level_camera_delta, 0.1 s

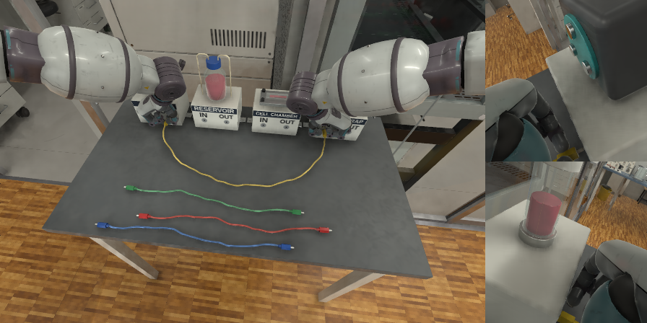R 281 595 559, 2 98 20, 100 -1 -9, 13, tips 24 34 134, 26 82 135, 9 55 92. L -270 594 612, 16 98 15, 98 -14 -14, 0, tips 25 -42 133, 27 -69 136, 9 -55 78. Base. Head 7 53. Camera 631, 0 80 60, 100 0 0

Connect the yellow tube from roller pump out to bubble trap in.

R500500500500500500499t500500500i500500500m500500500 L499500502t501495497i501505497m500500500 B500500500
